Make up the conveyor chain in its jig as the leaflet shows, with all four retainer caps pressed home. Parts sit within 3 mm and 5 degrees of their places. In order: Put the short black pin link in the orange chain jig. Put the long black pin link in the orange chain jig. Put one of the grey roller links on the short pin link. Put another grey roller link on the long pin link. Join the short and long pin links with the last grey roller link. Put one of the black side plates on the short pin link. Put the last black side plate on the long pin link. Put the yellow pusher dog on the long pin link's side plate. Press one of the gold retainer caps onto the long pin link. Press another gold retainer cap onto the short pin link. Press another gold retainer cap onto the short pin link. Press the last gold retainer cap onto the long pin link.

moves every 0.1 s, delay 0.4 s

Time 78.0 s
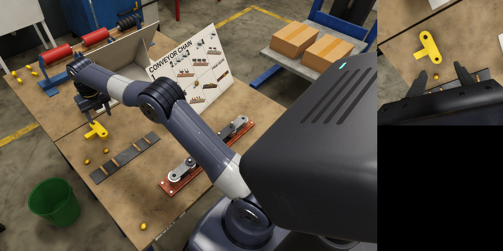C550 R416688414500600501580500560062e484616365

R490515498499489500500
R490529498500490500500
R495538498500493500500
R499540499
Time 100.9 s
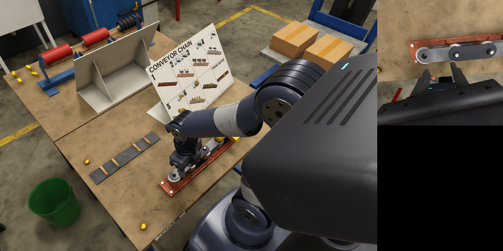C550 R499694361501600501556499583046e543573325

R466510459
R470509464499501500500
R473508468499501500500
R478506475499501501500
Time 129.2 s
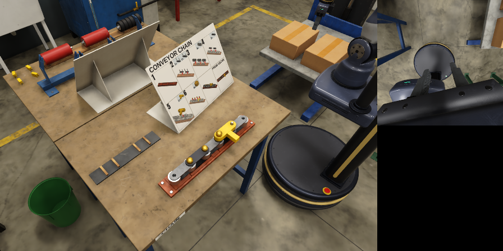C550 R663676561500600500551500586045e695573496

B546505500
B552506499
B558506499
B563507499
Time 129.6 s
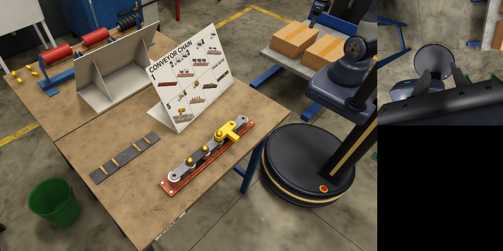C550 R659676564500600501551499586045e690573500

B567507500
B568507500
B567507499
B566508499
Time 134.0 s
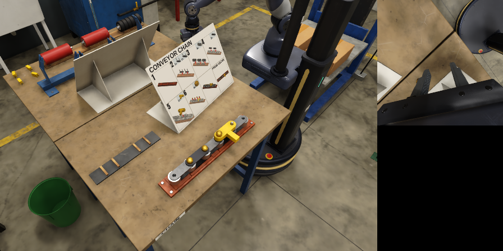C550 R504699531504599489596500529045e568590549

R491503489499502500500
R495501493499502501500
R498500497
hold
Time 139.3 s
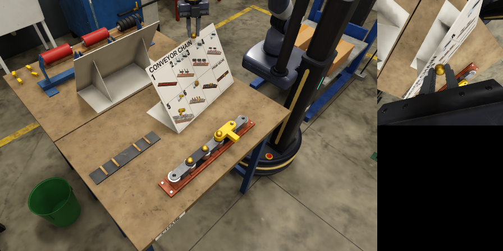C550 R506643480503599487598500520022e577588533

R524522457
R523524457499499500500
R523525457499499500500
R522526459
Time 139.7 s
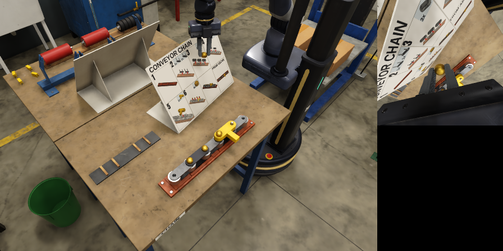C550 R515651463503599487598500521022e579590525

R521529460499499500500
R520531461
R519532462500499500500
R518530465500499500500
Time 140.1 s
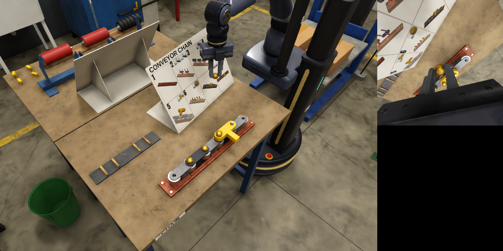C550 R527663442503599487597500522022e581594515

R517525469
R514519474499499500500
R511515479
R507511485
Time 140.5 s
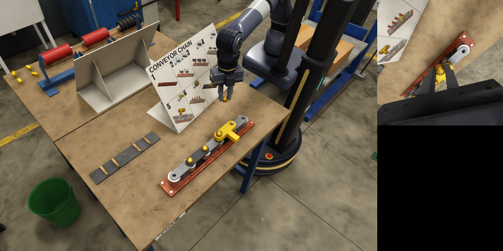C550 R536677424503599487597500524022e581603503

R505507492
R503503497
hold
hold
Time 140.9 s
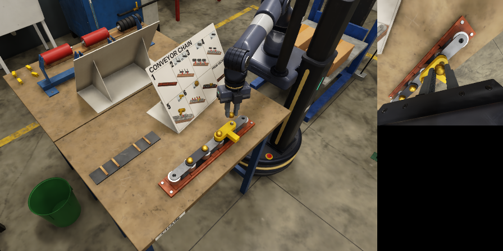C550 R542685414504599487597500525022e582611494

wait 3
R500499502
hold
hold
R500499502
hold
R500500501
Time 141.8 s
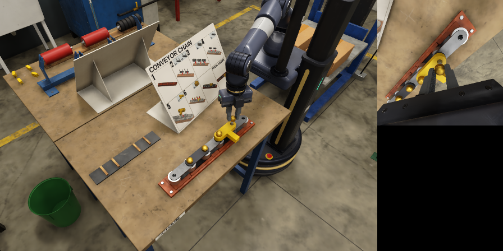C550 R543687412504599487597500525022e582614492

R501504501
R501508501
R501508502
R501507501
R501505501
R501506501
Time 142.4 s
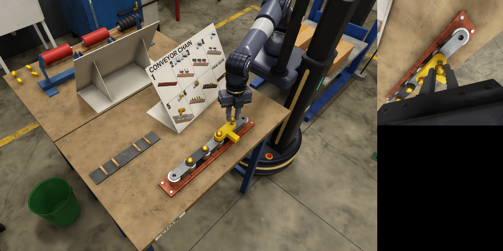C550 R543688412504599487597500525022e582614492

R500506501
R500506501
R500506501
R500507501
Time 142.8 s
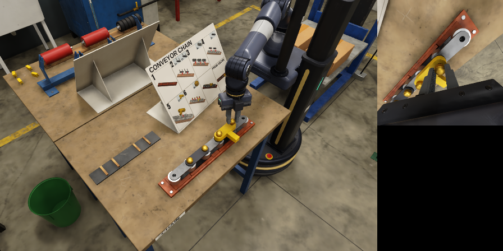C550 R543691412504599487597500525022e582614492

hold
hold
R500504501
R500502501
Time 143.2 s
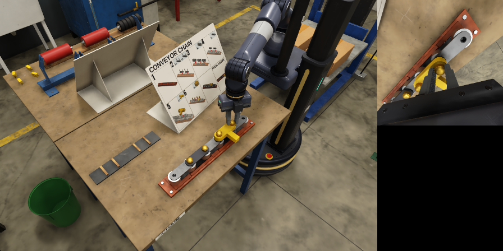C550 R543693412503599486597500525022e582615492

R500501501
hold
hold
R500499501
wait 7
R500499501500500500538
hold
hold
hold
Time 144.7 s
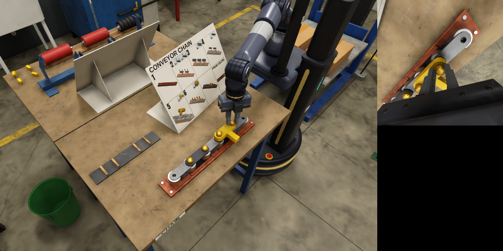C550 R543693412504599487597500525022e582615492

hold
hold
R501498502
R500493502
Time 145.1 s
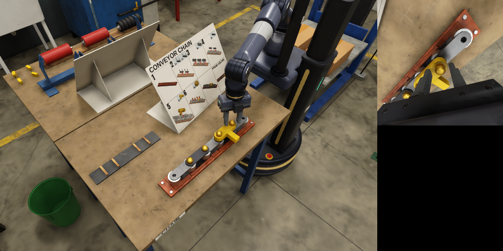C550 R543693412504599487597500525045e582615491

R500486501
R500476501
R500468502
R500465502
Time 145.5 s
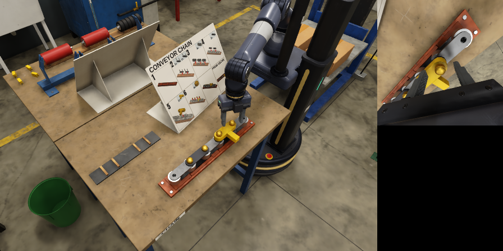C550 R543693412504599487597500525060e582615492

R500468502
R501474501
R501481501
R501488501
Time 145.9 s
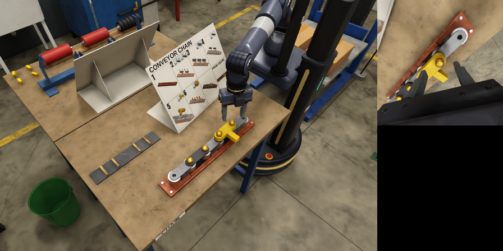C550 R543684412503599487597500525060e583613493

R500493500
R500497501
hold
hold
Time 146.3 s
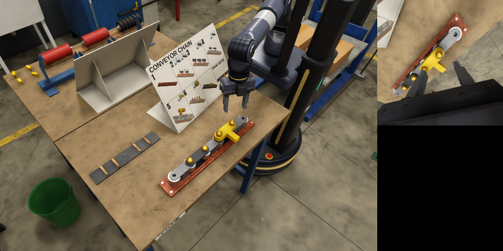C550 R543673412504599487597500525060e583611494

hold
hold
hold
R501499501
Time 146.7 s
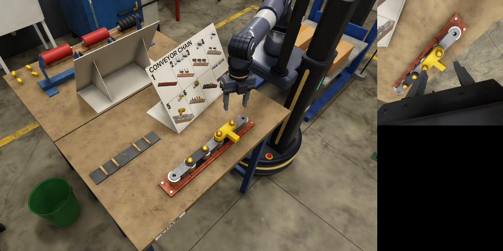C550 R543671412504599487597500525060e583612494

hold
hold
hold
hold
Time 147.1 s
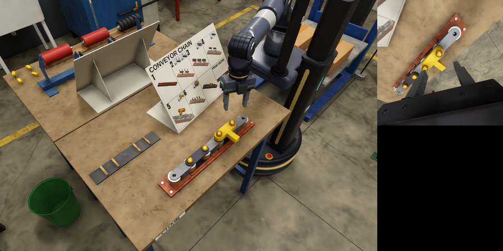C550 R543671412504599487597500525060e583612494

hold
hold
hold
hold
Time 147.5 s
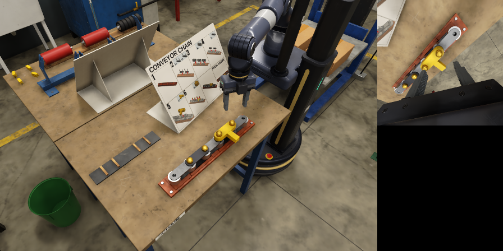C550 R543671412504599487597500525060e583612494

done
